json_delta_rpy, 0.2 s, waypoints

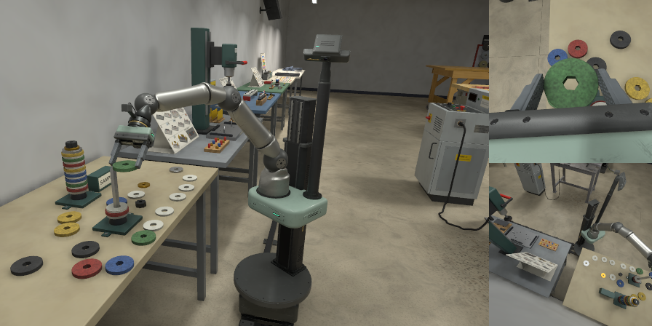R 769 35 248, 58 44 -68, 61 -79 0, 74. Base. Camera 1170 996 601, -65 -69 -33, -74 67 3

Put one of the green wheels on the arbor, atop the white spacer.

{"arm": {"position": {"x": -4.9, "y": -41.3, "z": 20.0}, "rotation": {"roll": 0.2, "pitch": 0.5, "yaw": 3.0}, "grip": 0.59}}
